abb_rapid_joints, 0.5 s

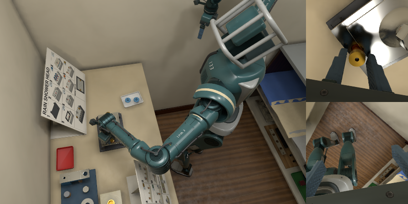R joints 13 143 12 138 146 -70 37, 249 -251 347, 0 0 -100, 0 -100 0, 110. L joints 79 76 -96 94 86 -74 11, 424 452 83, 1 0 -100, -13 -99 0, 33. Torso joints 460. Base. Camera 90 779 1195, 19 -48 -85, -89 -46 6
T_ROB_R: MoveAbsJ [13.2,142.5,12.2,137.9,145.7,-70.2,36.8], vmax, fine, tool0;
T_ROB_R: g_MoveTo 110.0;
T_ROB_L: MoveAbsJ [79.2,75.9,-95.8,93.8,86.2,-73.5,11.4], vmax, fine, tool0;
T_ROB_L: g_MoveTo 32.8;
Set_torso [460.1];
Set_base [0.0,0.0,0.0];

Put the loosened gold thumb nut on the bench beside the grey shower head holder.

T_ROB_R: MoveAbsJ [13.1,142.5,12.1,138.0,145.6,-70.0,36.8], vmax, fine, tool0;
T_ROB_L: MoveAbsJ [77.6,76.0,-94.0,94.1,85.4,-73.7,-50.4], vmax, fine, tool0;
Set_base [-0.1,0.0,0.0];
